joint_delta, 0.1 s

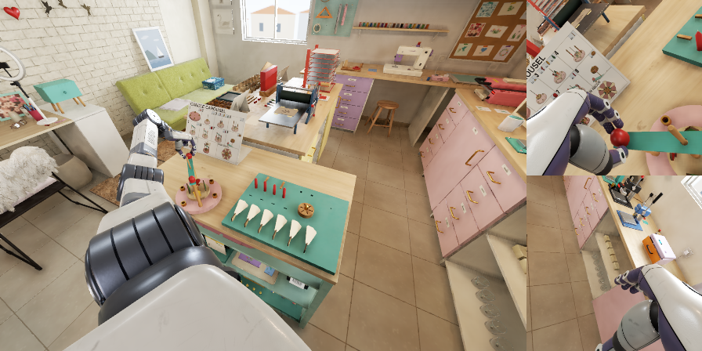R joints 102 40 -82 118 -112 102 -90, 514 -137 423, 0 0 -100, 96 -29 0, 96, tips 15 -12 123, 21 106 124, 4 106 125, -13 107 122, -28 104 102. L joints -1 65 55 39 63 -79 -60, 291 842 201, -1 -1 -100, -99 -17 1, 23, tips 14 -27 124, 24 -65 125, 6 -66 125, -10 -43 56, -22 -41 51. Torso joints 821. Head 51 42. Camera 103 65 720, 47 58 -67, 77 -63 0

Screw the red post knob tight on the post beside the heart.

R500501500500500500499500 L427425554673396555767504t500502500i500497500m499498500r500500500l500500500
